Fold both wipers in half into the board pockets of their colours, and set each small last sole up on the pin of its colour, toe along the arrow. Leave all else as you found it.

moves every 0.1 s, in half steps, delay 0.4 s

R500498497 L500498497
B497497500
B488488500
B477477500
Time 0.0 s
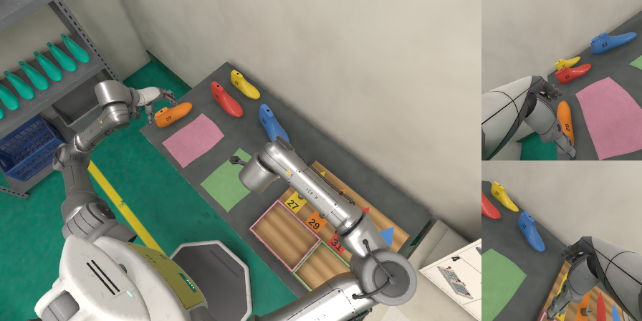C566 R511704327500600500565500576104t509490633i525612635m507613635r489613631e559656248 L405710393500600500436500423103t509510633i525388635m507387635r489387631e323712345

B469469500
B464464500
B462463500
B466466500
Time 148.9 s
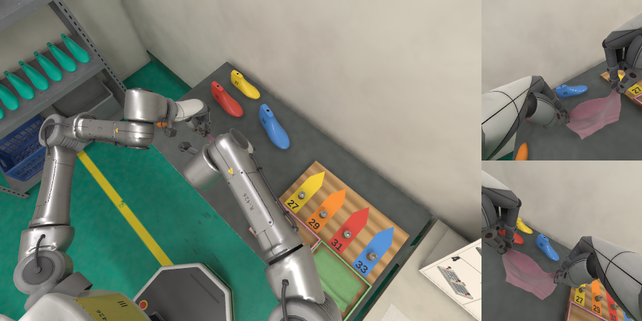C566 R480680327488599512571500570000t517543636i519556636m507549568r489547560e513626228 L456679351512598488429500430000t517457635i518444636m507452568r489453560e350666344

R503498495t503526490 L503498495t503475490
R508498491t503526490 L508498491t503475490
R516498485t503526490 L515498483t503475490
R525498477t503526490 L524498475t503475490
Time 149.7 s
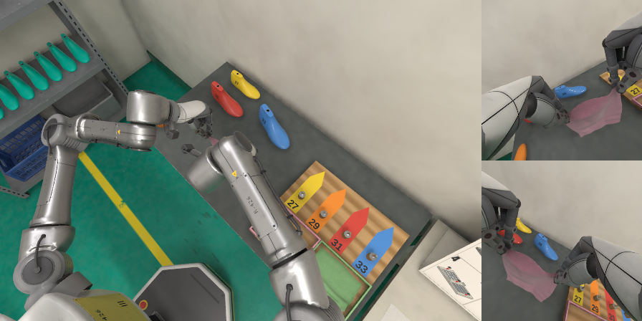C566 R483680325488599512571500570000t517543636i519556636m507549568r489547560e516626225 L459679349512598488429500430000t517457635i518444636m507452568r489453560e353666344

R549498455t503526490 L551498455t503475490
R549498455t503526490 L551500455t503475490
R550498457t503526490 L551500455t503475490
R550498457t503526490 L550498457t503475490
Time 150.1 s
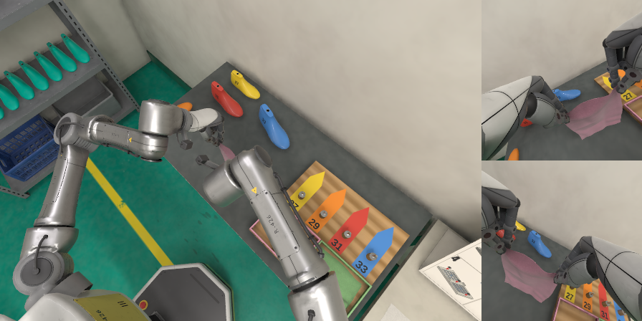C566 R494680316488599512571500570000t517543636i519556636m507549568r489547560e523627215 L469679340512598488429500430000t517457635i518444636m507452568r489453560e364666344

R550498457t503526490 L550498457t503475490
R548498458t503526490 L550498457500500500500t503475490
R548498458t503526490 L549498455t503475490
R548498458t503526490e515508452 L549498455t503475490e554490481
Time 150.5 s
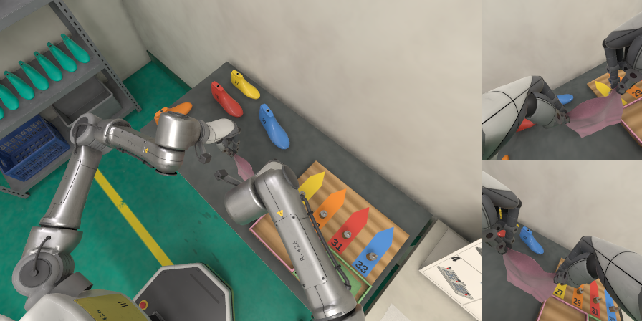C566 R505680307488599512571500570000t517543636i519556636m507549568r489547560e529629203 L481679331512599488429500430000t517457635i518444636m507452568r489453560e377665343

R548498458t503526490e512508451 L548498458t503475490
R548496458t503526490e513512453 L547498456t503475490
R547496459t503526490e513514456 L547500459t503475490
R545498461t503526490e511512457 L544500462t503475490
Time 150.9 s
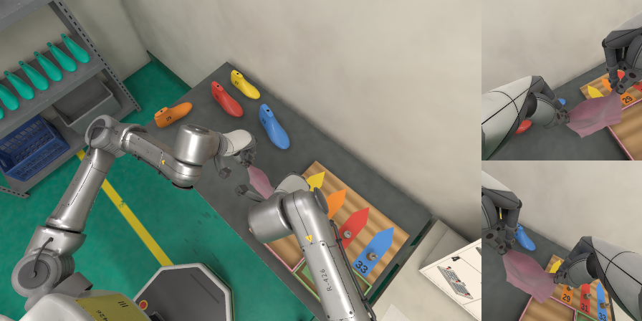C566 R515680299488599512571500570000t517543636i519556636m507549568r489547560e533631194 L491679323512599488429500430000t517457635i518444636m507452568r489453560e387665340

R539502466t503526490 L537502467t503475490
R533502471t503526490 L533502471t503475490
R528506474500500500500t503526490 L527504476t503475490
R524506478t503526490 L522506477t503475490
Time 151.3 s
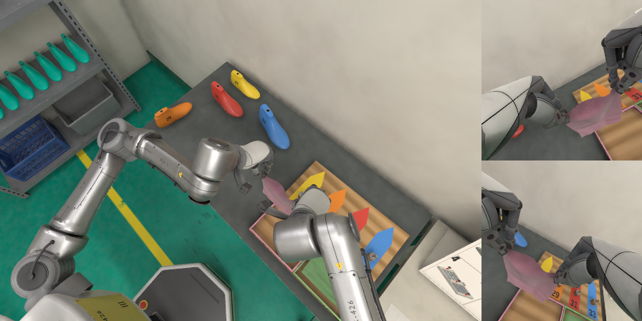C566 R527680289488599512571500570000t517543636i519556636m507549568r489547560e536633180 L503679313511599488429499430000t517457635i518444636m507452568r489453560e402662334

R520506481t503526490 L519506479t503475490
R519508482t503526490 L518506480t503475490
R517506483t503526490 L516506482t503475490
R514504486t503526490 L516506485t503475490
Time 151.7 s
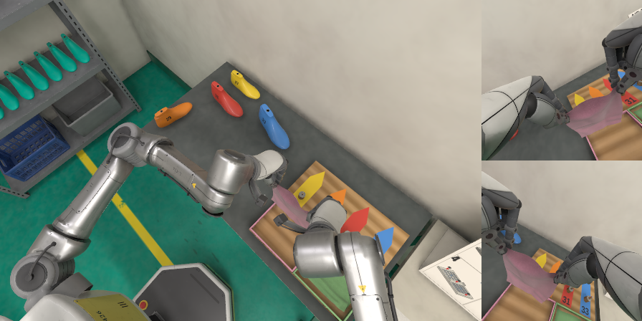C566 R534681284488599512571500570000t517543636i519556636m507549568r489547560e537635175 L510680308512599488429500430000t517457635i518444636m507452568r489453560e407662331

R513504487t503526490 L513504487t503475490
R508504488t503526490 L508502491t503475490
R502500493t503526490 L503500495t503475490
R499498498t503526490 L500500497t503475490
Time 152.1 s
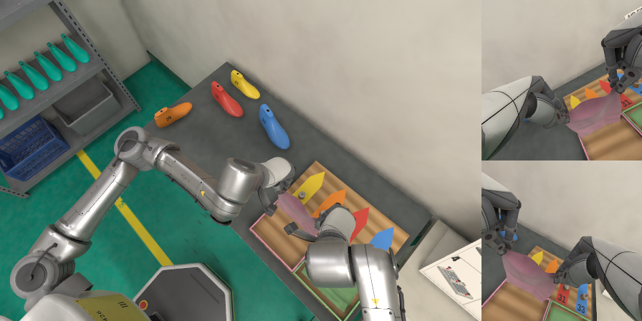C566 R538683280488599512571500570000t517543636i519556636m507549568r489547560e538637170 L514682304512599488429500430000t517457635i518444636m507452568r489453560e412662328

Rt503526490 Lt503475490
Rt503526490 Lt503475490
Rt503526490 Lt503475490
Rt503526490 Lt503475490
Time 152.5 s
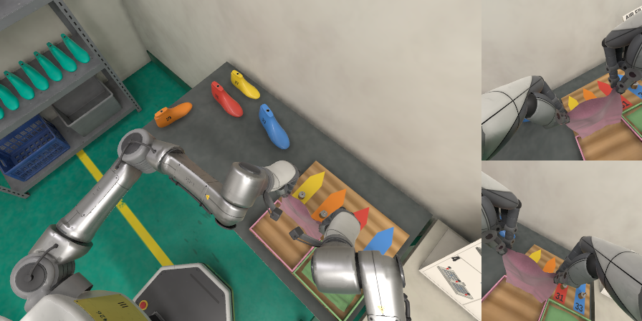C566 R541684279488599512571500570000t517543636i519556636m507549568r489547560e538638167 L517683302512599488429500430000t517457635i518444636m507452568r489453560e415663326

Rt503526490 Lt503475490
Rt503526490 Lt503475490
Rt503526490 Lt503475490
R494498499t503526490 L494498499t503475490
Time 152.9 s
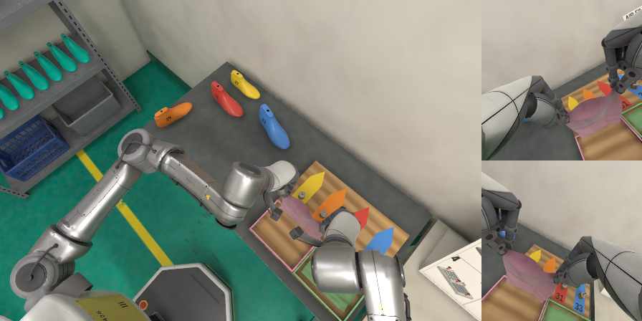C566 R541684279488599512571500570000t517543636i519556636m507549568r489547560e538638167 L517683302512599488429500430000t517457635i518444636m507452568r489453560e415663326

Rt503526490 Lt503475490
R496496501t503526490 L496496501t503475490
Rt503526490 Lt503475490
Rt503526490 Lt503475490
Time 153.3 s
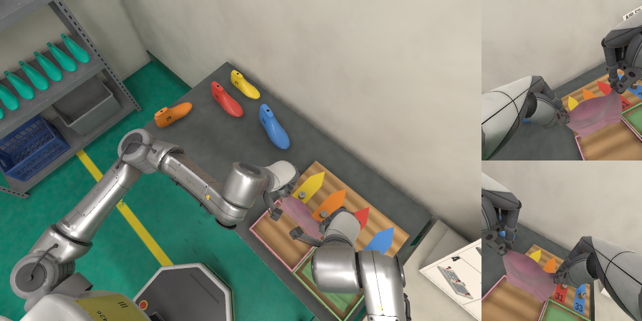C566 R540684279488599512571500570000t517543636i519556636m507549568r489547560e538638167 L517683302512599488429500430000t517457635i518444636m507452568r489453560e415663326

Rt503526490 Lt503475490
Rt503526490 Lt503475490
Rt503526490 Lt503475490
Rt503526490 Lt503475490
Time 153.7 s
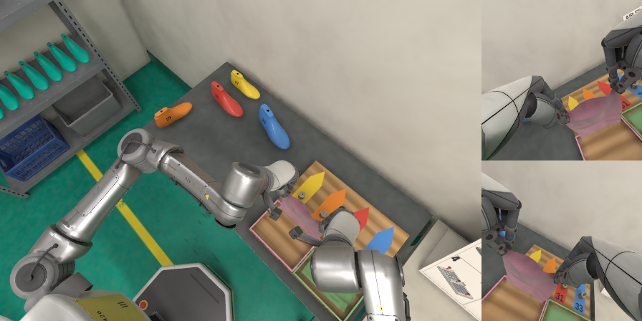C566 R540684279488599512571500570000t517543636i519556636m507549568r489547560e538638168 L516683302512599488429500430000t517457635i518444636m507452568r489453560e415663327

Rt503526490 Lt503475490
Rt503526490 Lt503475490
Rt503526490 Lt503475490
Rt503526490 Lt503475490
Rt503526490 Lt503475490
Rt503526490 Lt503475490
Rt503526490 Lt503475490
Rt503526490 Lt503475490
Rt503526490 Lt503475490
Rt503526490 Lt503475490
Rt503526490 Lt503475490
R497500500t503526490 L497500500t503475490
Rt503526490 L496502501t503475490
R496504501t503526490 L496504501t503475490
R494506502t503526490 L494506502t503475490
R495508504t503526490 L494508502t503475490
R497506503t503526490 L496508501t503475490
R496506501t503526490 L497508500t503475490
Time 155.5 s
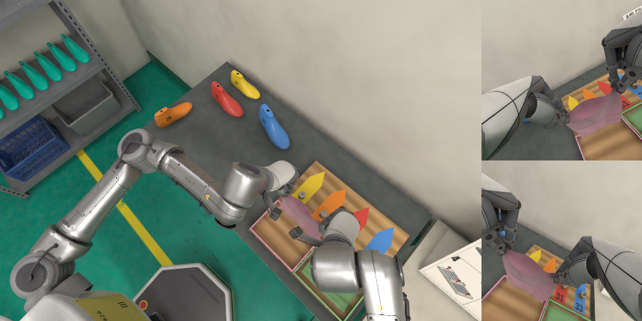C566 R540684279488599512571500570000t517543636i519556636m507549568r489547560e538638168 L516684303512599488429500430000t517457635i518444636m507452568r489453560e415663327

R497508500t503526490 L497508500t503475490
R496508498t503526490 L494508499t503475490
R493506495t503526490 L492508496t503475490
R489506493t503526490 L489506493t503475490
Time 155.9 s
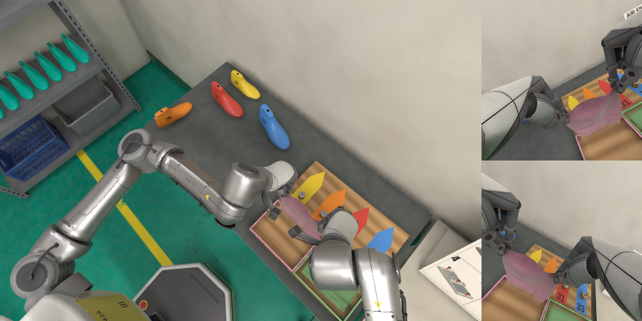C566 R540686279488599512571500570000t517543636i519556636m507549568r489547560e539639168 L516686303512599488429500430000t517457635i518444636m507452568r489453560e414665327

R487506490t503526490 L487506490t503475490
R486508489t503526490 L486508489t503475490
R484510487t503526490 L484510487t503475490
R483514485498500501500t503526490 L483514485t503475490
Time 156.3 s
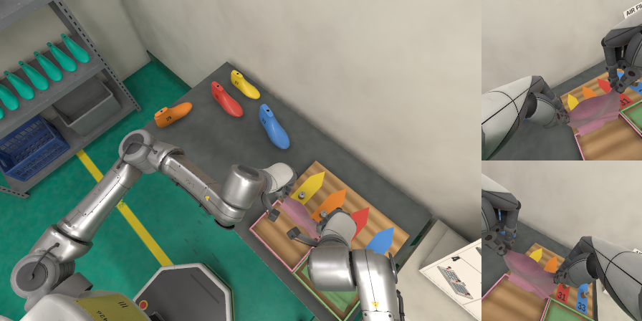C566 R539688279488599512571500570000t517543636i519556636m507549568r489547560e539639168 L515688302512599488429500430000t517457635i518444636m507452568r489453560e414666328

R482518484t503526490 L480520485498500501500t503475490
R479520484t503526490 L479520484t503475490
R479520484498500501500t503526490 L480520482500500503500t503475490
R479518484t503526490e498500494 L480520482t503475490
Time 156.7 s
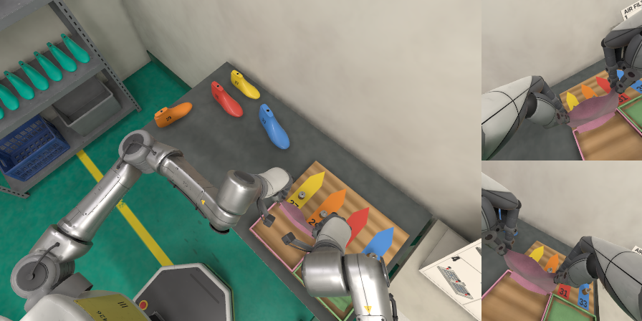C566 R537691276488599512571500570000t517543636i519556636m507549568r489547560e539639166 L513690300512599488429500430000t517457635i518444636m507452568r489453560e413668328

R480518482t503526490e499500493 L482520484498500501500t503475490e495510504
R480518482498500501500t503526490e501504494 L482518484t503475490
R480520482t503526490 L480518482498500501500t503475490
R480522485498500501500t503526490 L480522482t503475490
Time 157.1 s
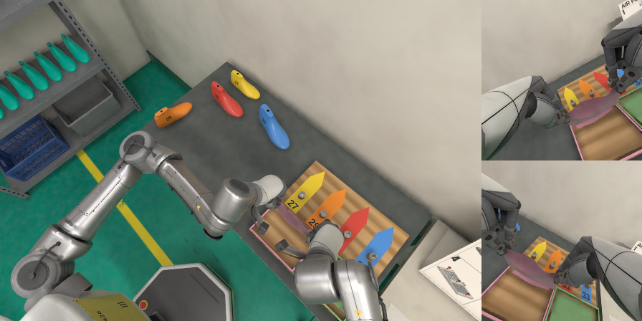C566 R532696272487599511571501570000t517543636i519556636m507549568r489547560e538640163 L509696296511599487429499429000t517457635i518444636m507452568r489453560e411672329

R482520484498500501500t503526490 L482520484498500501500t503475490
R480520482t503526490 L480520485t503475490
R480520482498500501500t503526490 L480520482498500501500t503475490
R479520484t503526490 L480520482t503475490
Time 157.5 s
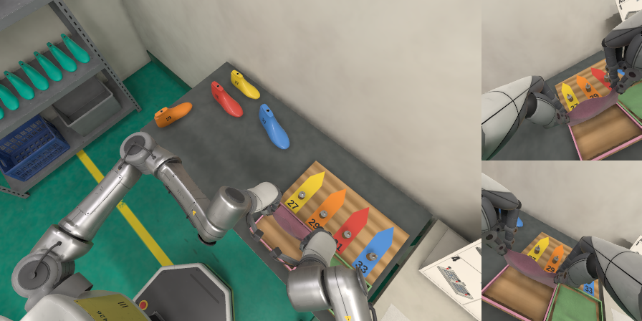C566 R529701269486598511571502570000t517543636i519556636m507549568r489547560e538641161 L505700292511599487429498429000t517457635i518444636m507452568r489453560e410674330

R480520485t503526490 L480520482498500501500t503475490
R482520484498500501500t503526490 L479520484t503475490
R480520482t503526490 L479520484498502501500t503475490
R480520482498500501500t503526490 L480520482t503475490
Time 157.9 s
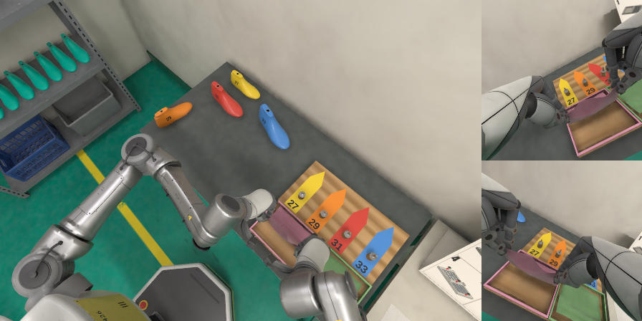C566 R525706265485598510571504570000t517543636i519556636m507549568r489547560e539642159 L501705288510598486429497429000t517457635i518444636m507452568r489453560e409678331

R479520484t503526490 L482522484498500501500t503475490
R483518485498500501500t503526490 L483518485t503475490
R486512489t503526490 L486514489t503475490
R488508492t503526490 L489508493t503475490
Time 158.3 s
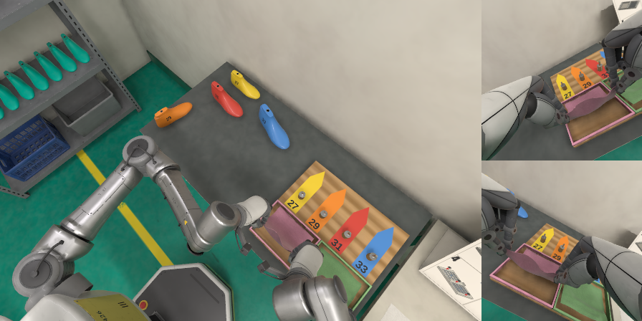C566 R522710262485598509571504570000t517543636i519556636m507549568r489547560e539643157 L498710285509598485429496430000t517457635i518444636m507452568r489453560e408680331

Rt503526490 Lt503475490
Rt503526490 Lt503475490
Rt503526490 L497498500t503475490
Rt503526490 Lt503475490
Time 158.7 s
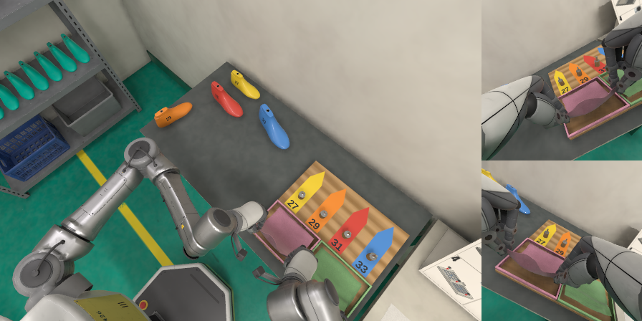C566 R519714258484598509571505570000t517543636i519556636m507549568r489547560e539644156 L495714282509598484429495430000t517457635i518444636m507452568r489453560e408684331

Rt503526490 Lt503475490
Rt503526490 Lt503475490
Rt503526490 Lt503475490
Rt503526490 Lt503475490
Rt503526490 Lt503475490
Rt503526490 Lt503475490
Rt503526490 Lt503475490
Rt503526490 Lt503475490
Rt503526490 Lt503475490
Rt503526490 Lt503475490
Rt503526490 Lt503475490
Rt503526490 Lt503475490
Rt503526490 Lt503475490
R496498498t503526490 L495498497t503475490
R492496496t503526490 L491498495t503475490e498494501
R487496493t503526490 L487498493t503475490
R481498490t503526490 L481498490t503475490
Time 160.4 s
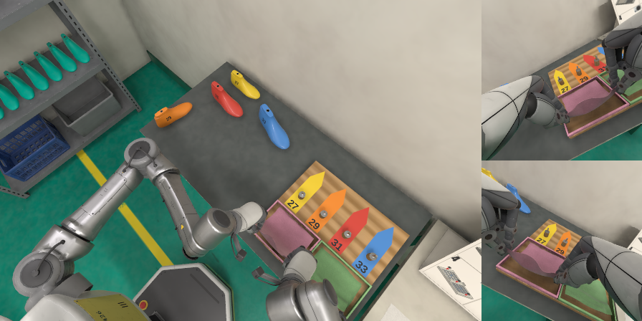C566 R519714258484598508571506570000t517543636i519556636m507549568r489547560e539644156 L495714282509598484429495430000t517457635i518444636m507452568r489453560e408684331

R480498488t503526490 L480498488t503475490
R481498487t503526490 L480498488t503475490
R481498487t503526490 L480498488t503475490
R480498488t503526490 L480498488t503475490
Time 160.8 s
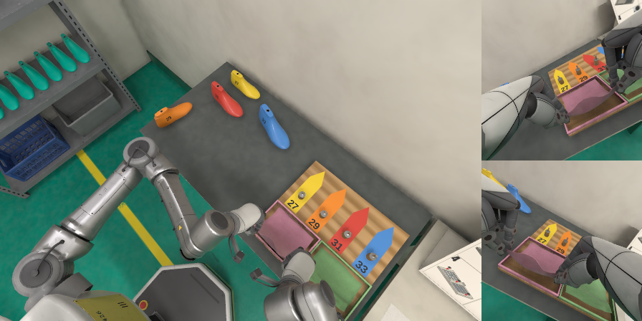C566 R516714257484598509571506570000t517543636i519556636m507549568r489547560e539644156 L492714281509598484429495430000t517457635i518444636m507452568r489453560e407683331

R481498490t503526490 L484498490t503475490
R487498493t503526490 L488498492t503475490
R492498496t503526490 L491498495t503475490
Rt503526490 Lt503475490
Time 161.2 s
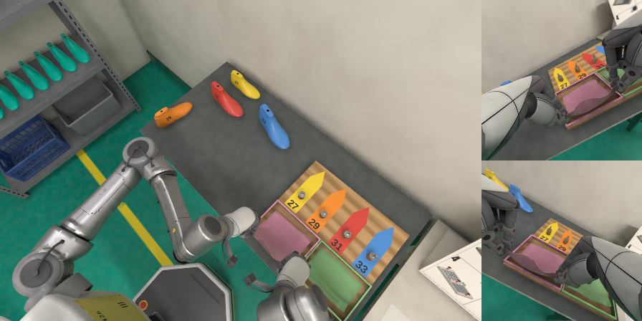C566 R513714255484598509571505570000t517543636i519556636m507549568r489547560e538643155 L489714278509598484429495430000t517457635i518444636m507452568r489453560e407684332

Rt503526490 Lt503475490
Rt503526490 Lt503475490
Rt503526490 Lt503475490
Rt503526490 Lt503475490
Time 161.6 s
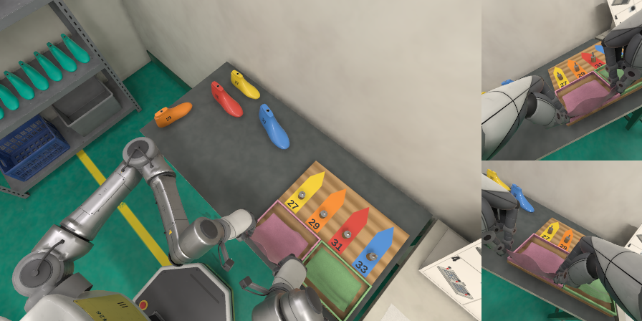C566 R511714253484598508571506570000t517543636i519556636m507549568r489547560e538643154 L487714277509598484429495430000t517457635i518444636m507452568r489453560e406684332

Rt503526490 Lt503475490
Rt503526490 Lt503475490
Rt503526490 Lt503475490
Rt503526490 Lt503475490
Rt503526490 Lt503475490
Rt503526490 Lt503475490
Rt503526490 Lt503475490
Rt503526490 Lt503475490
Rt503526490 Lt503475490
Rt503526490 Lt503475490
Rt503526490 Lt503475490
Rt503526490 Lt503475490
Rt503526490 Lt503475490
Rt503526490 Lt503475490
R503498503t503526490 L503498503t503475490
R506496508t503526490 L508498509t503475490
R511496514t503526490 L511496514t503475490
R517494517t503526490e502496512 L517494517t503475490
R518490519t503526490 L519490520500500500500t503475490
R519484520t503526490 L519486520t503475490
R519478520502500499500t503526490 L519478520t503475490
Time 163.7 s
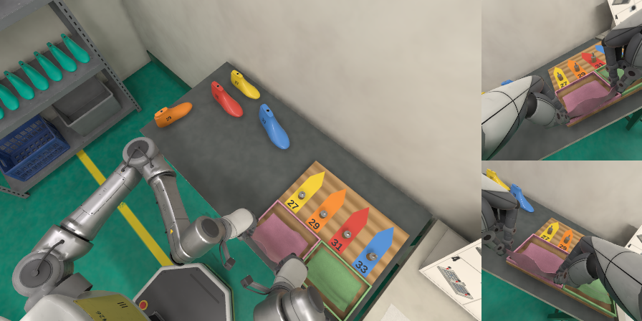C566 R513714254484598508571506570000t517543636i519556636m507549568r489547560e538644155 L489714278508598484429495430000t517457635i518444636m507452568r489453560e406684332

R519474520t503526490 L519472520502500499500t503475490
R519470520503500497500t503526490 L521470522503500497500t503475490
R519470520t503526490 L521470522t503475490
R519472520t503526490 L519470520t503475490
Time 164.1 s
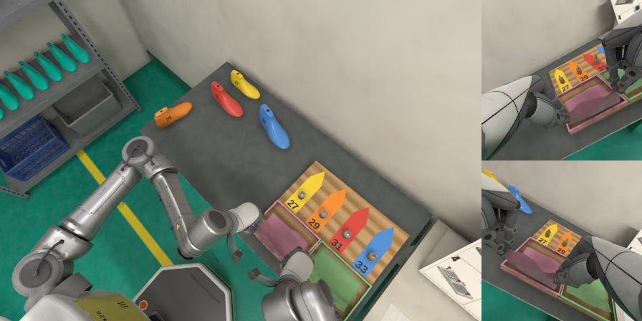C566 R517712259484598508571506570000t517543636i519556636m507549568r489547560e539642157 L493711283508598484429494430000t517457635i518444636m507452568r489453560e407681332

R521470522500500497500t503526490 L521470519500500497500t503475490
R521470522t503526490 L521470519502500496500t503475490
R519470520503500497500t503526490 L519472520t503475490
R520472518t503526490 L518474519t503475490
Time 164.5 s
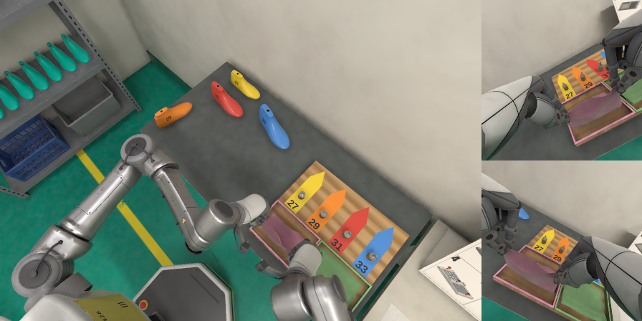C566 R522706263485598510571504570000t517543636i519556636m507549568r489547560e539642158 L498706287508599485429496430000t517457635i518444636m507452568r489453560e408678331

R518476516t503526490 L517476517502500499500t503475490
R515482516502500499500t503526490 L514482517t503475490e503486497
R513486515t503526490 L513486515500500497500t503475490e502490499
R511486517t503526490 L513486515t503475490e503492497
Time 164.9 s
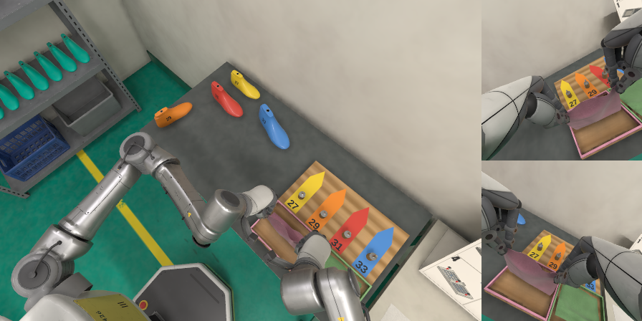C566 R528700268486598510571503570000t517543636i519556636m507549568r489547560e539641161 L504699292510599486429497430000t517457635i518444636m507452568r489453560e410674330

R513486515502500499500t503526490e500494516 L513486515503500497500t503475490
R513486515t503526490 L513486515t503475490
R513486515t503526490 L511486514t503475490
R510488512500500497500t503526490 L510490512t503475490
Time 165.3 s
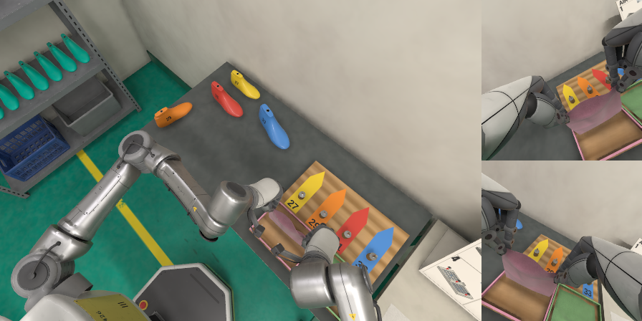C566 R531697272486598511571502570000t517543636i519556636m507549568r489547560e539641162 L507696296510599486429498430000t517457635i518444636m507452568r489453560e410671330

R506492508t503526490 L506492508t503475490
R498496501t503526490 L498496501t503475490
R491502495t503526490 L492502494t503475490
R486506489t503526490 L486506489t503475490
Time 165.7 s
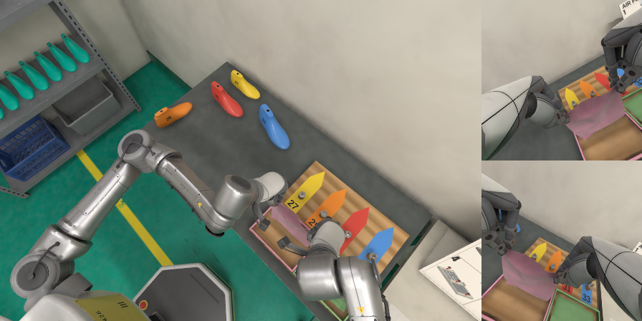C566 R535694276487598511571502570000t517543636i519556636m507549568r489547560e539639166 L511693299511599488429499430000t517457635i518444636m507452568r489453560e411669329

R483510485t503526490 L483510485t503475490
R482514484t503526490 L482514484t503475490
R480516482t503526490 L479516484t503475490
R478516482t503526490 L478516482t503475490
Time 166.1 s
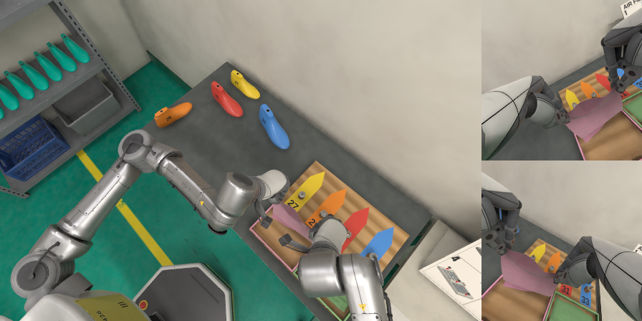C566 R535694276488599511571501571000t517543636i519556636m507549568r489547560e539639166 L511693300511599488429499430000t517457635i518444636m507452568r489453560e411669329

R476516481498500501500t503526490 L476518481498500501500t503475490
R478518482t503526490 L476520481t503475490
R478518482498500501500t503526490 L478518482498500501500t503475490
R478518482t503526490 L479518481498500501500t503475490
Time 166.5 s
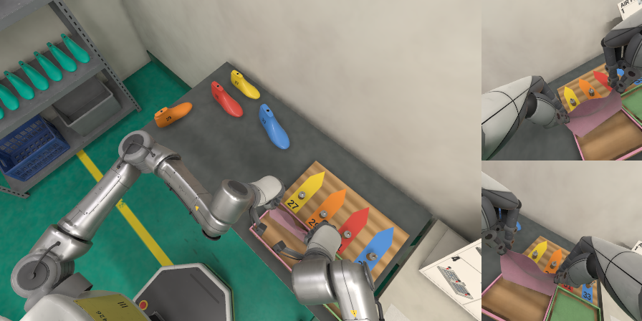C566 R532697272488599512571501570000t517543636i519556636m507549568r489547560e539640163 L508696296511599488429500430000t517457635i518444636m507452568r489453560e410672330

R479518481498500501500t503526490 L479518481498500501500t503475490
R479518481t503526490 L479518481498500501500t503475490
R476518481498500501500t503526490 L478518482t503475490
R478518482497500503500t503526490 L478520482498500501500t503475490
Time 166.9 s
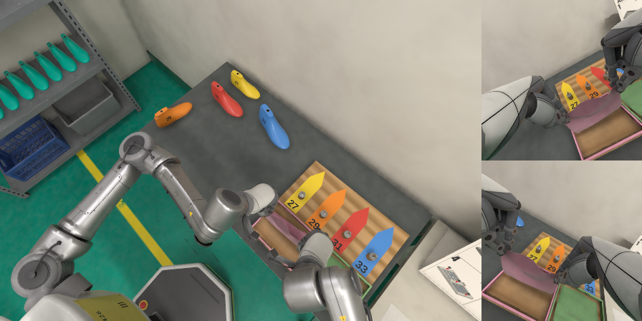C566 R527702268487599511571502570000t517543636i519556636m507549568r489547560e539641160 L503701292511599487429499430000t517457635i518444636m507452568r489453560e409676331

R478518482t503526490 L478520482497500503500t503475490
R476520481498500501500t503526490 L479520481t503475490
R478518482t503526490 L478518479t503475490
R479518481498500501500t503526490 L476518481500500503500t503475490
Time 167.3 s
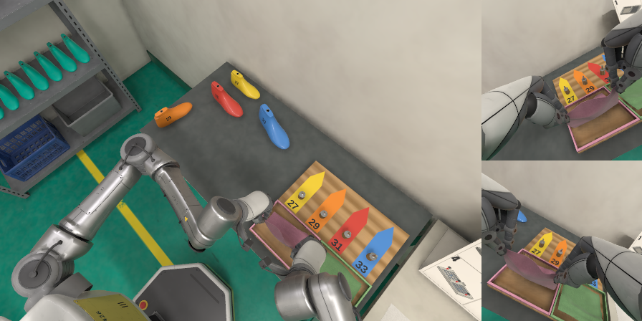C566 R523706264486598510571503570000t517543636i519556636m507549568r489547560e539642158 L499706287510599486429498430000t517457635i518444636m507452568r489453560e408679331

R479518481t503526490 L478518482t503475490e498506501
R482514484498500501500t503526490e499498498 L482514484498500501500t503475490
R486510489t503526490 L486510489t503475490
R491504495t503526490 L491504495t503475490
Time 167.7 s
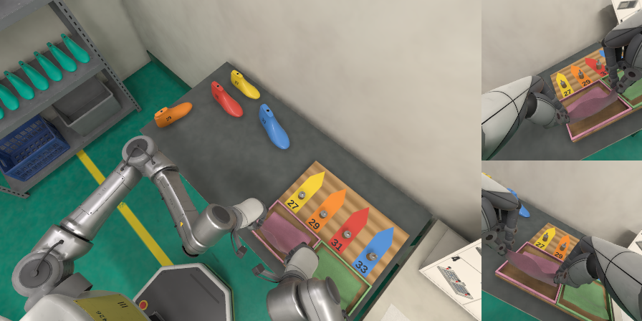C566 R519710260485598509571504570000t517543636i519556636m507549568r489547560e539643157 L495710284509598485429496430000t517457635i518444636m507452568r489453560e407682331

Rt503526490 Lt503475490
Rt503526490 Lt503475490
Rt503526490 Lt503475490
Rt503526490 Lt503475490
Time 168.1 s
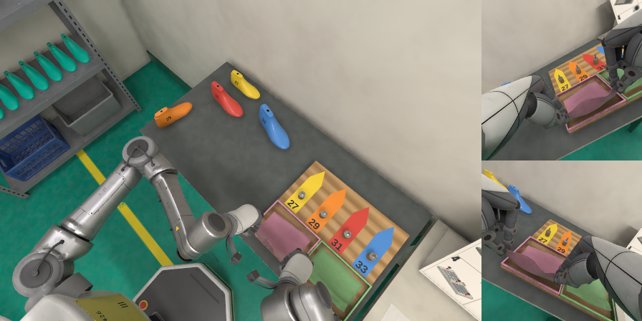C566 R516714257484598509571505570000t517543636i519556636m507549568r489547560e538643156 L491713280508598485429495430000t517457635i518444636m507452568r489453560e407683332

Rt503526490 Lt503475490
R501492504t503526490 L501492504t503475490
R506486508t503526490 L505486509t503475490
R510476512t503526490 L511478514t503475490
R517470517502500499500t503526490 L518470519502500499500t503475490
R518468519t503526490 L519466520t503475490
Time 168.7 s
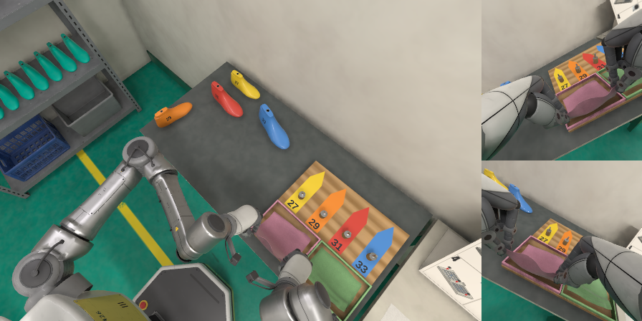C566 R515714256484598508571506570000t517543636i519556636m507549568r489547560e538643156 L491714280508598484429495430000t517457635i518444636m507452568r489453560e407683332

R518468519502500499500t503526490 L518468522500500497500t503475490
R519468520t503526490 L516468520502500496500t503475490
R519466520503500497500t503526490 L518468519t503475490
R519466520t503526490 L520468518t503475490
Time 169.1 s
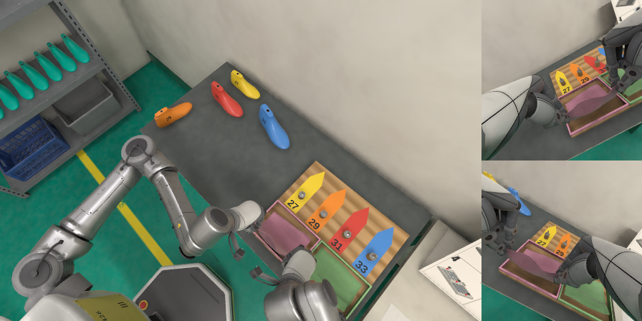C566 R519709260484598509571505570000t517543636i519556636m507549568r489547560e538642157 L495709284508598485429495430000t517457635i518444636m507452568r489453560e408679331

R518468519t503526490 L518468519502500499500t503475490
R515470519500500497500t503526490 L516470520t503475490
R514470517t503526490 L514472517503500497500t503475490
R511472514502500499500t503526490 L511472514t503475490
